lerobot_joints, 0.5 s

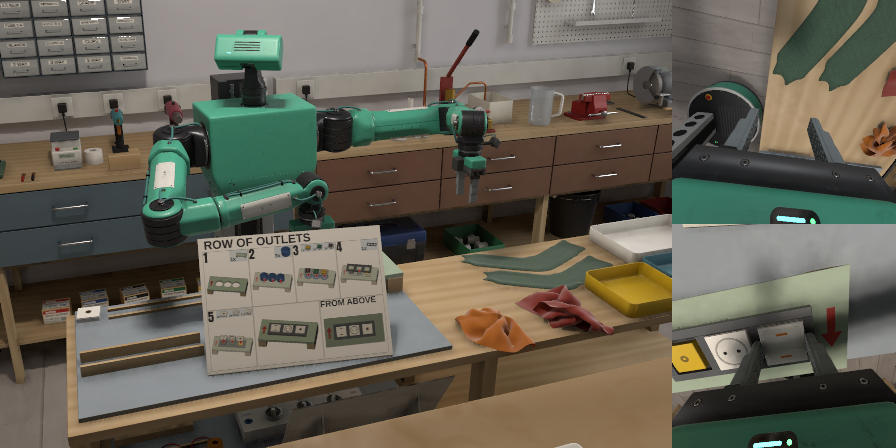R joints 81 18 -84 111 83 -96 96, 465 13 104, 0 0 -100, -8 -100 0, 54. L joints 85 88 -71 115 -84 102 -67, 437 501 212, 1 -1 -100, 100 -8 1, 64. Torso joints 597. Base. Camera 2071 -631 942, -84 37 -39, 41 91 0
{"right_j1.pos": 80.7, "right_j2.pos": 18.4, "right_j3.pos": -83.8, "right_j4.pos": 110.6, "right_j5.pos": 82.8, "right_j6.pos": -96.0, "right_j7.pos": 96.1, "right_grip.pos": 49, "left_j1.pos": 85.0, "left_j2.pos": 88.3, "left_j3.pos": -71.4, "left_j4.pos": 115.0, "left_j5.pos": -84.1, "left_j6.pos": 101.7, "left_j7.pos": -67.3, "left_grip.pos": 58, "t1.pos": 597.4, "forward.pos": 0.0, "left.pos": 0.0, "turn_left.pos": 0.0}

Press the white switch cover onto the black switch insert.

{"right_j1.pos": 79.9, "right_j2.pos": 18.4, "right_j3.pos": -84.4, "right_j4.pos": 110.5, "right_j5.pos": 81.8, "right_j6.pos": -95.4, "right_j7.pos": 96.0, "right_grip.pos": 39, "left_j1.pos": 85.0, "left_j2.pos": 88.3, "left_j3.pos": -71.4, "left_j4.pos": 114.9, "left_j5.pos": -84.1, "left_j6.pos": 101.7, "left_j7.pos": -67.4, "left_grip.pos": 58, "t1.pos": 597.5, "forward.pos": 0.0, "left.pos": 0.0, "turn_left.pos": 0.0}
